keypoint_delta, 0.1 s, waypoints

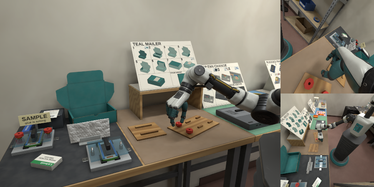R 161 345 754, -1 100 0, -81 0 -58, 24, tips 15 19 124, 16 73 125, 6 43 74, -10 41 66, -22 39 60. Base. Camera 427, 0 27 96, 100 1 0

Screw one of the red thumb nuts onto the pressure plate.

R535500515497501495504501501t500501500i500499500m501500500r500499501l500500500 B500500501
